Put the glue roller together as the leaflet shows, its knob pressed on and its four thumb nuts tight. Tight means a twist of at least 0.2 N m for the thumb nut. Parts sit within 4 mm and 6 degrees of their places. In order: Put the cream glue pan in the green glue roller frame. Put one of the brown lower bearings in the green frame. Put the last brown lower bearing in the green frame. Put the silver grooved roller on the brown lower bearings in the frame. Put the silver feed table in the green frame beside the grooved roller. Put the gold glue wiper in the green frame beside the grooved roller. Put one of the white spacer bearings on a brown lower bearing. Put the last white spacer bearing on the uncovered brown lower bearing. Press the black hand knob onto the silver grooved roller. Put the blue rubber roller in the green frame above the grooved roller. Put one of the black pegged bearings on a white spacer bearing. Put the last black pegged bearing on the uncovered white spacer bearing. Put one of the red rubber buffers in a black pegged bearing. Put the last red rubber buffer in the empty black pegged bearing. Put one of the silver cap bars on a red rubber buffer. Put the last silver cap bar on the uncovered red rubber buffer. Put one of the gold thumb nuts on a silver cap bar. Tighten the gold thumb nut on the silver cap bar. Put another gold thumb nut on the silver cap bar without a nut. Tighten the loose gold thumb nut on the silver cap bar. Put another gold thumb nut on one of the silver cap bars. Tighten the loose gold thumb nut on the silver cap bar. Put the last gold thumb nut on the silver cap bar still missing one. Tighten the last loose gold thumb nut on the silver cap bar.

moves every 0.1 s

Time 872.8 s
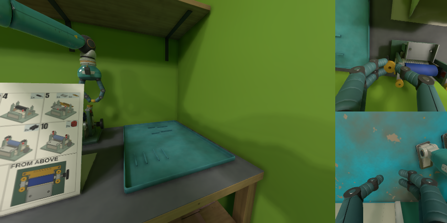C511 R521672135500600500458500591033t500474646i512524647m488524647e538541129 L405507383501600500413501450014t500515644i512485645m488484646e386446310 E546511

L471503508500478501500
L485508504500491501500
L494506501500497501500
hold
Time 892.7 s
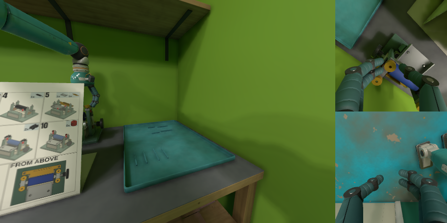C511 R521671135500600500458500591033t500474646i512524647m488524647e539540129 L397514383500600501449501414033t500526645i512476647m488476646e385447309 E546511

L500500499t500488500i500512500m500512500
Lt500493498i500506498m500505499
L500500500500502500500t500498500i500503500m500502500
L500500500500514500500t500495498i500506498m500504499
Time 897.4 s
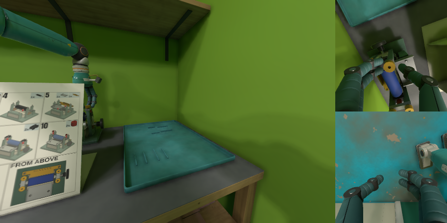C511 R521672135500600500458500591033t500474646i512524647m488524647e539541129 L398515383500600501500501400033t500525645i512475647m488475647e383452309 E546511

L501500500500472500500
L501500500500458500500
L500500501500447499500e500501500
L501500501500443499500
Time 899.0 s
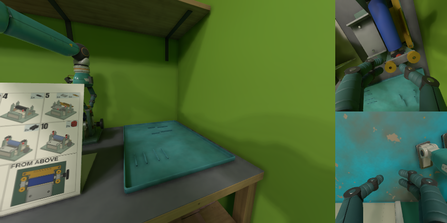C511 R522672135500600500458500591033t500474646i512524647m488524647e538541130 L398515384500600501506499600033t500526645i512475647m488475647e385449310 E546511

L499500500500443499500e500501500
L499500500500443499500
L499500500500442500500
L500499500500442500500
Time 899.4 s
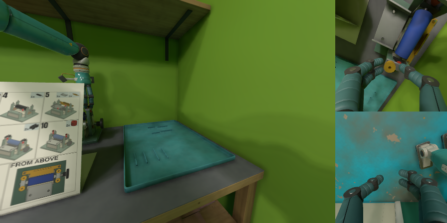C511 R521671135500600500458500591033t500474646i512524647m488524647e539540129 L397514384500600501421499561033t500526645i512475647m488475647e385448310 E546511

L501500499500442499500e499500499
L500500499500442499500
L499500499500443500500
L499500499499443500500e500500500
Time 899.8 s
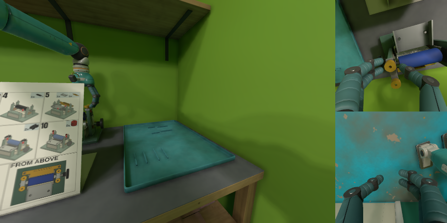C511 R522671135500600500458500591033t500474646i512524647m488524647e539540129 L397514383500600501402500479033t500526645i512475647m488475647e385447310 E546511

L501500500500443499500
L501500500500449499500
L500500498500459500500
L500499499500476500500
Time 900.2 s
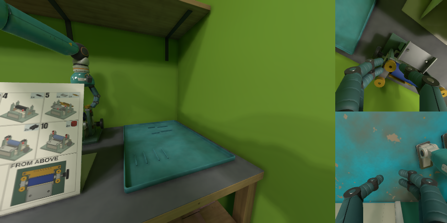C511 R521672134500600500458500591033t500474646i512524647m488524647e539541129 L397515383500600501443501418033t500526645i512475647m488475647e385447309 E546511

hold
hold
hold
L501501500t500492500i500508500m500509499
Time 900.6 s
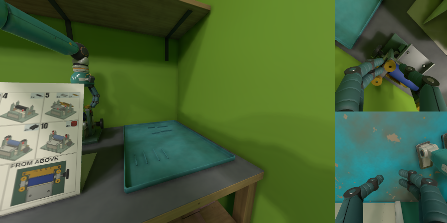C511 R521672135500600500458500591033t500474646i512524647m488524647e539541129 L397514383500600501449501414033t500526645i512475647m488475647e385447309 E546511

Lt500489500i500512500m500512499
Lt500492500i500508500m500508500
L500500500500502500500t500493498i500505498m500506498
L500500500500514500500t500483492i500512494m500513494
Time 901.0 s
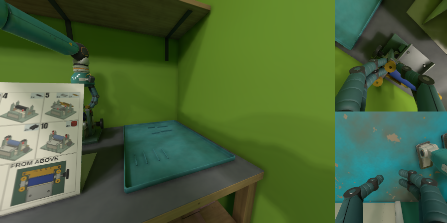C511 R521672135500600500458500591033t500474646i512524647m488524647e539541129 L398515383500600501445501416018t500518645i512483647m488484646e385447310 E546511

L500501501500529500500t500474485i500520490m500521490e499504500
L500500501500543500500t500473486i500521491
L500500501500553500500t500473486i500522491m500521491
L500500501500557501500i500521491
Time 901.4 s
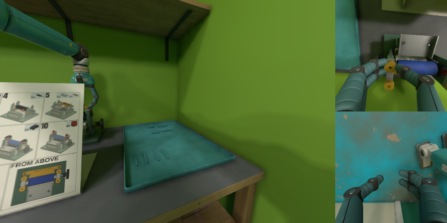C511 R522672135500600500458500591033t500474646i512524647m488524647e539541129 L397515383500600500405500469014t500516644i512485645m488486645e385447310 E546511

L500500501500557501500e499504499
L500500501500557500500
L500500501500558500500
L501500501500558501500
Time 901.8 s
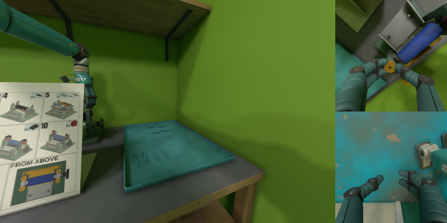C511 R521672135500600500458500591033t500474646i512524647m488524647e539541129 L397515384500600500415500553014t500516644i512485645m488485645e385448310 E546511

L501499501500558501500
L501499501500557500500e499503499
L501499500501557500500
L501499500501558500500
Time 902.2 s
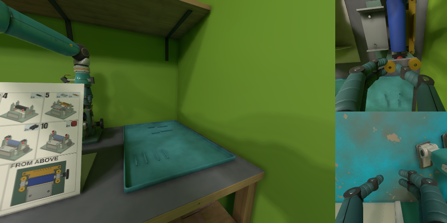C511 R522672135500600500458500591033t500474646i512524647m488524647e539541129 L398515384500600501484499599014t500516644i512485645m488485645e385449310 E546511

L501499500500558501500e500502501
L501499500500558501500
L501500499500558500500
L501500499500558500500e499502499
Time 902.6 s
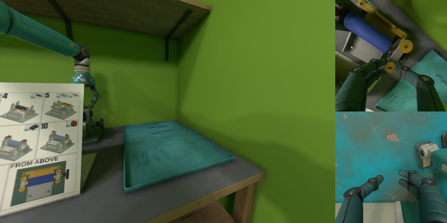C511 R521672135500600500458500591033t500474646i512524647m488524647e539541129 L398515384500600500565500576014t500516644i512485645m488485645e385449310 E546511

L501499499500558500500
L501500499501558500500
L501500499501558500500e498502499
L500500499500557500500
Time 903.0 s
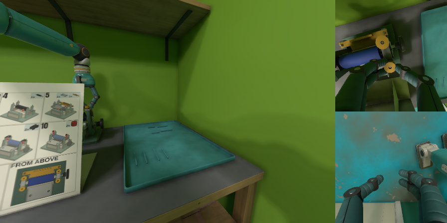C511 R522672135500600500458500591033t500474646i512524647m488524647e539541129 L399515383500600501600500499014t500516644i512485645m488485645e384450310 E546511

L500500499500558500500e498504499
L500500499500558501500
L500500499500558500500
L499500499500558500500e499503500
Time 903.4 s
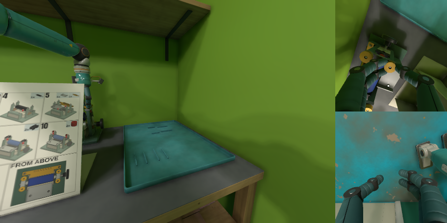C511 R521672135500600500458500591033t500474646i512524647m488524647e539541129 L398515383500600500564500423014t500516644i512485645m488485645e384451310 E546511

L499499499500556500500
L499499500500550500500
L499500500500541500500
L500500500500525500500
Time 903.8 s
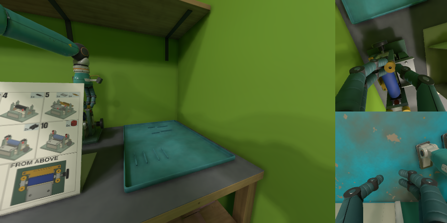C511 R521671135500600500458500591033t500474646i512524647m488524647e539540129 L398515383500600501506501400014t500516644i512485645m488485645e384451309 E546511

hold
L500499500
hold
Lt500480490i500516494m500516493
Lt500493497i500505498m500506498
Lt500501500i500499500m500499500
Lt500502500i500498500m500498500
Lt500503500i500497500m500497500
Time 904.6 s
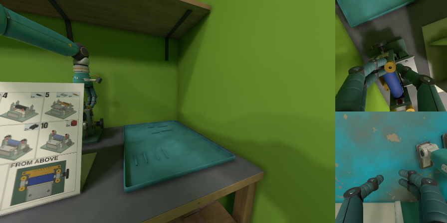C511 R521671135500600500458500591033t500474646i512524647m488524647e539540129 L398515383500600501498501400018t500518644i512482646m488483646e384451309 E546511

Lt500503500i500497500m500496500
Lt500506500i500494500m500493500
Lt500505501
Lm500496501
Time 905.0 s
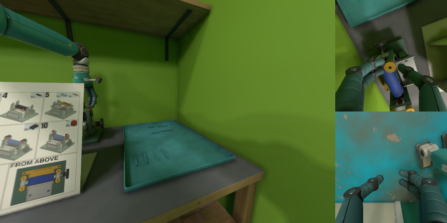C511 R521671135500600500458500591033t500474646i512524647m488524647e539540129 L398515383500600500498500400029t500524645i512477646m488477646e384451309 E546511

Lt500502501
L500500500500498500500
L500500500500486500500i500500501e499503500
L500500500500471500500
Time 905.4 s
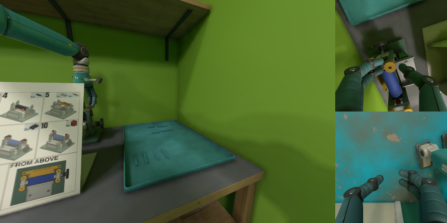C511 R521672135500600500458500591033t500474646i512524647m488524647e539540129 L398515383500600500507500400033t500525646i512476646m488475647e383451309 E546511

L500500500500457500500
L501501500500448500500
L501501501500443500500e501500501
L501500501500442499500
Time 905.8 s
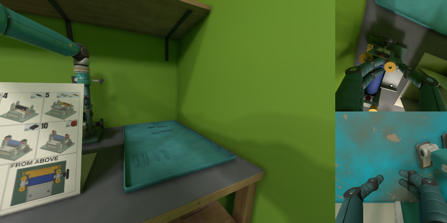C511 R521672135500600500458500591033t500474646i512524647m488524647e539541129 L398515383500600501572500431033t500525646i512476647m488475647e384451310 E546511

L501500501500442499500i500499500
L500500501500442500500e501499501
L500500501500442500500
L500500501500442500500
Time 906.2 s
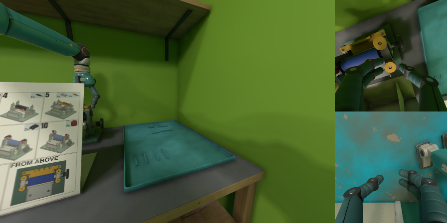C511 R521671134500600500458500591033t500474646i512524647m488524647e539540129 L398515383500600501599500511033t500525646i512475647m488475647e384450310 E546511

L500499501500443500500e501499501
L500499501500442499500
L499499501500442499500
L499500500500443500500
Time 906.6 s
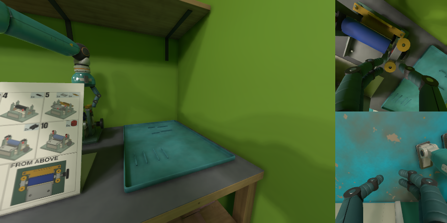C511 R522671135500600500458500591033t500474646i512524647m488524647e539540129 L398515384500600501556499583033t500525646i512475647m488475647e385449310 E546511

L500500500500442500500e500501501
L500500500500442499500
L498500500500442499500
L498501499500442500500
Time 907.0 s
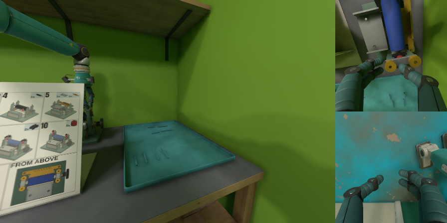C511 R521672135500600500458500591033t500474646i512524647m488524647e539540129 L398515384500600501473499596033t500525646i512475647m488475647e385448310 E546511

L499500499500443500500e499500499
L500500499500443499500
L499500500500442499500
L499501499499442500500e500500500
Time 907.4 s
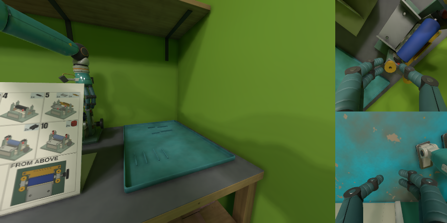C511 R521672135500600500458500591033t500474646i512524647m488524647e539541129 L397515384500600501409500542033t500525646i512475647m488475647e385448310 E546511

L500500499499442500500
L500499499500443499500
L500500499500442500500
L501499499500443500500e500500499
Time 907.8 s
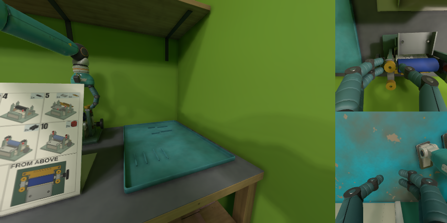C511 R521672134500600500458500591033t500474646i512524647m488524647e538541130 L397515383500600500409500458033t500525646i512475647m488475647e385447310 E546511

L501500499500450500500
L500500499500459499500
L500500500500476499500
L500500500500491500500
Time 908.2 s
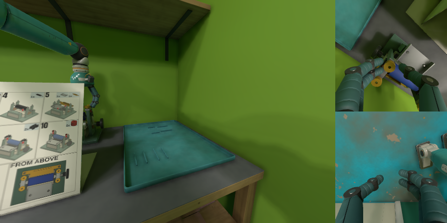C511 R522671135500600500458500591033t500474646i512524647m488524647e539540129 L397515383500600500448501414033t500525646i512475647m488475647e385447309 E546511

hold
L500500500
Lt500495500i500505500m500505500
L500501501t500488500i500512500m500512500
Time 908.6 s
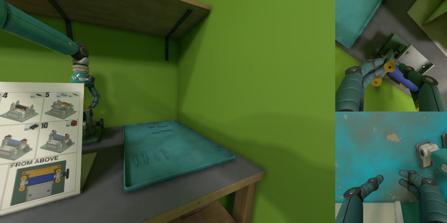C511 R521671135500600500458500591033t500474646i512524647m488524647e539540129 L397515383500600501450501414028t500523646i512478647m488478647e385447309 E546511

L500502501t500492497i500506498m500506498
Lt500498500i500503500m500503500
L500501500500502500500t500492497i500506498m500506498
L500500500500513500500t500481493i500515495m500515495
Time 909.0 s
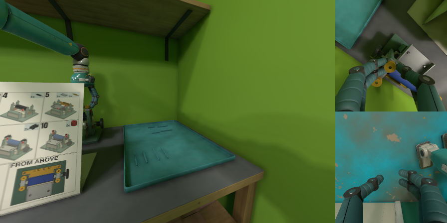C511 R521671135500600500458500591033t500474646i512524647m488524647e539540129 L397515383500600501447501415018t500518645i512483646m488483646e385447310 E546511

L499500500500527500500t500471486i500522491m500522491
L499500501500540500500t500471484i500524489m500523490e499503500
L500501501500548500500
L500501501500551501500t500473486m500521491
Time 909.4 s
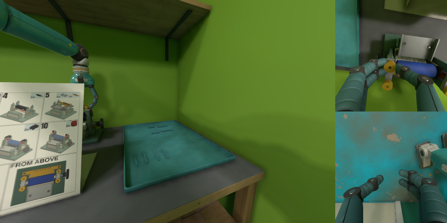C511 R522672135500600500458500591033t500474646i512524647m488524647e539541129 L397515383501600501407501462014t500515645i512483646m488485646e385448310 E546511

L500500501500552501500t500476487i500522491m500518492
L500500501500552500500t500475487m500519492e499504500
L500500501500553500500t500474486i500523490m500520491
L500500500500553501500
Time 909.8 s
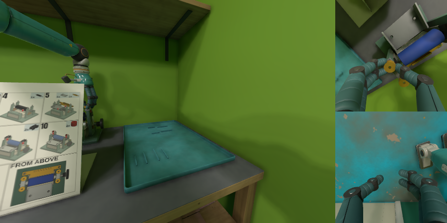C511 R521672135500600500458500591033t500474646i512524647m488524647e539541129 L397515384501600500408500539015t500515645i512483646m488485646e385448310 E546511

L500500500500552501500
L500501500500552501500e499503499
L501501500500552500500
L501501501500553500500
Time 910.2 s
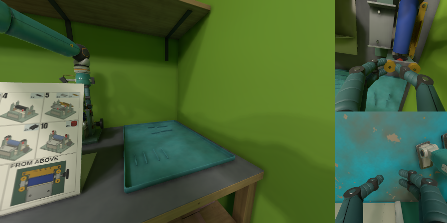C511 R521672134500600500458500591033t500474646i512524647m488524647e539541129 L398515384500600500462500593014t500515644i512483646m488485646e385449311 E546511

L500501501500553501500
L501501500501553500500e498504499
L501501500501553500500
L501501500500553500500
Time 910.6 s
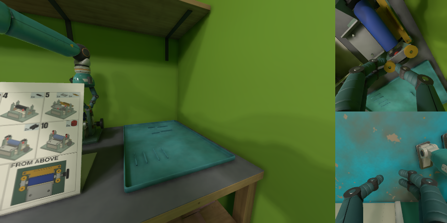C511 R521672135500600500458500591033t500474646i512524647m488524647e539540129 L398515384500600501540499592014t500515644i512483646m488485646e385449311 E546511

L500500500500551501500
L500500500500546500500
L499500500501538500500e498503499
L499500501501522500500i500525489m500518492
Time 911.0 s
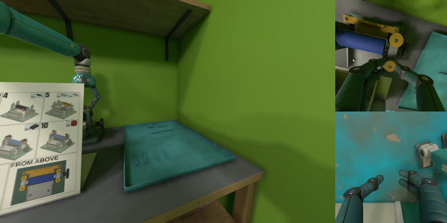C511 R521671135500600500458500591033t500474646i512524647m488524647e539540130 L399515383500600500585500552013t500515644i512482646m488488645e385449311 E546511

L498500503501508500500
Lm500515493
hold
Lt500481491i500520492m500511495
Lt500493498i500507498m500504499
Lt500501500i500499500m500499500
Lt500502500i500498500m500498500
Lt500503500i500497500m500497500
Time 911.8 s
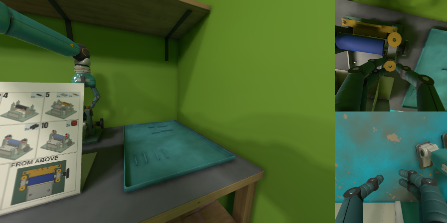C511 R521671135500600500458500591033t500474646i512524647m488524647e539540129 L399515383501600500587500549017t500517645i512480647m488486646e385449310 E546511

Lt500503500i500496500m500496500
Lt500507500i500494500m500489501
Li500497500m500488501
Li500499500
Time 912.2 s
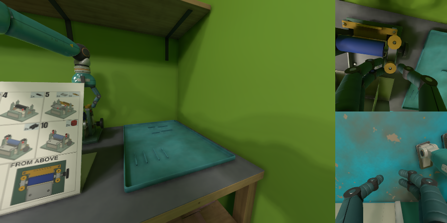C511 R522671134500600500458500591033t500474646i512524647m488524647e539540129 L398515384500600500587499549030t500523645i512475647m488477646e385449310 E546511

Lm500498500
L501499499500498500500
L500500500500486500500
L499500500500472500500
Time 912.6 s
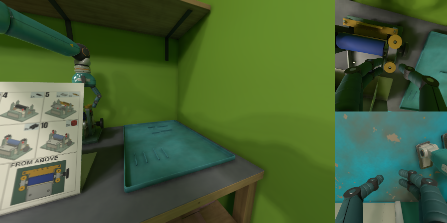C511 R521671135500600500458500591033t500474646i512524647m488524647e539540129 L398515384500600501583499556033t500525645i512475647m488475646e385449310 E546511

L500500500500459500500
L500499501500451500500t500501501e500501500
L499499501500447500500
L498500500500447499500
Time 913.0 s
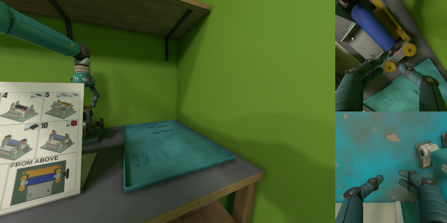C511 R522671135500600500458500591033t500474646i512524647m488524647e539540129 L398515384500600501527499596034t500526646i512475647m488475646e385449310 E546511

L499501500500452499500
L499500500500461500500
L497500499500476501500t500499499
hold
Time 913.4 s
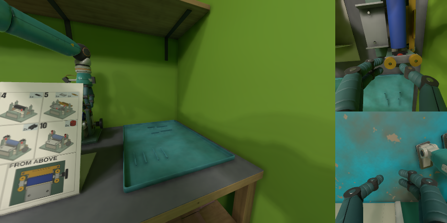C511 R521671134500600500458500591033t500474646i512524647m488524647e538540129 L399515384501600501473499596035t500527646i512475647m488475646e385448310 E546511

hold
hold
L492498498
L492495498
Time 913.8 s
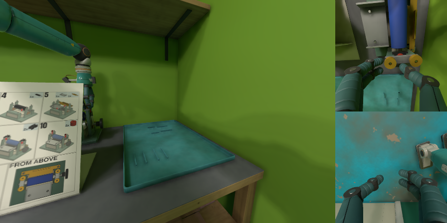C511 R521671134500600500458500591033t500474646i512524647m488524647e539540129 L399515384501600501472499596035t500526645i512475647m488475646e385448310 E546511

L494491498e497503498
L500491500
L501495501
hold
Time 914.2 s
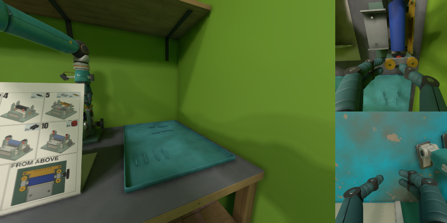C511 R521672134500600500458500591033t500474646i512524647m488524647e539541129 L398512384500600501471499596034t500526645i512475647m488475646e385449310 E546511

L500504500
L500507499
L500508499
L500506500
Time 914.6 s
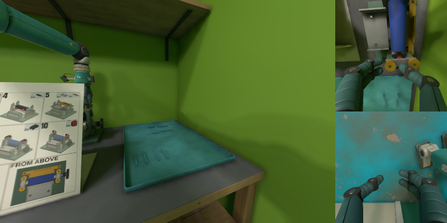C511 R521672135500600500458500591033t500474646i512524647m488524647e539540129 L398514384500600501471499596034t500526645i512475647m488475646e385449310 E546511

L500503501
hold
hold
hold
L500500499t500496500i500506500m500505500
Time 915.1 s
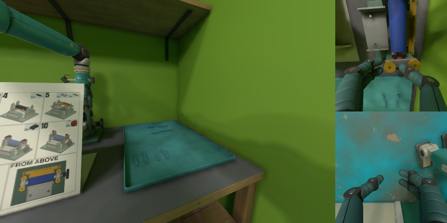C511 R521672135500600500458500591033t500474646i512524647m488524647e539540129 L398515384500600501471499596033t500526645i512475647m488475646e385449310 E546511

hold
Lt500496500i500506499
Lt500496500i500506499m500505500
Lt500496500i500505500
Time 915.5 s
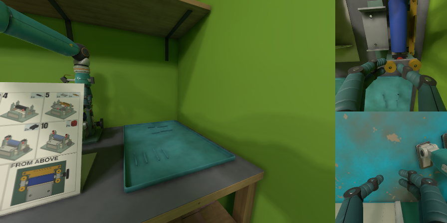C511 R521672135500600500458500591033t500474646i512524647m488524647e539540129 L398515384500600501471499596021t500520645i512483646m488481646e385449310 E546511

Lt500496500i500504500m500505500
Lt500496500i500499500m500505500
L501500500500502500500t500496499i500504499m500504499
L501500500500511500500t500485493i500513495m500512495
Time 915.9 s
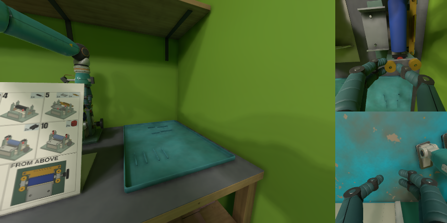C511 R521672135500600500458500591033t500474646i512524647m488524647e539540129 L398515384500600501474499597017t500518645i512484646m488484647e385449310 E546511

L501500500500520500500t500480490i500518493m500516493
L501500501500526500500
L501499501500527500500t500479491m500516494
L501499500500518500500t500479491i500517493
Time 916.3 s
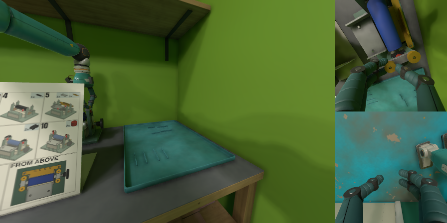C511 R521672135500600500458500591033t500474646i512524647m488524647e539540129 L398515384500600501510499599014t500516644i512485646m488485646e385448310 E546511

L501499500t500479490i500518493m500517493
hold
Lt500477488i500520491m500518492
L501499500500502500500t500475487i500521490m500520491
L501499500500511500500t500473485i500523489m500522490
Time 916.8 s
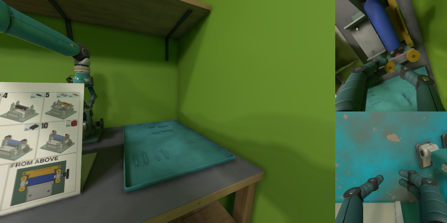C511 R522672135500600500458500591033t500474646i512524647m488524647e539540129 L398515384500600501514499599014t500516644i512486646m488485646e385448310 E546511

L501499500500520500500e499504500
L501499500500526500500
L501500500500527500500
L501500500500517500500
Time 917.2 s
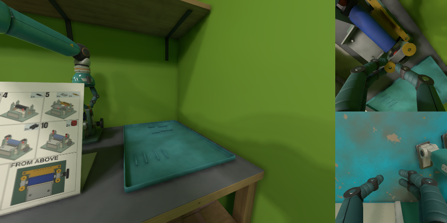C511 R521671135500600500458500591033t500474646i512524647m488524647e539540129 L398515384500600500547500588013t500516644i512486646m488485646e385449310 E546511

L501499500500506500500
hold
hold
L501499500501511500500
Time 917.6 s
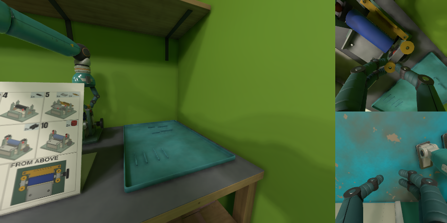C511 R522671135500600500458500591033t500474646i512524647m488524647e539540129 L398515384500600500551500586013t500516644i512486646m488485646e385449311 E546511

L501499500501522500500
L501499500500527500500
L501499500500527500500
L501499500500517500500
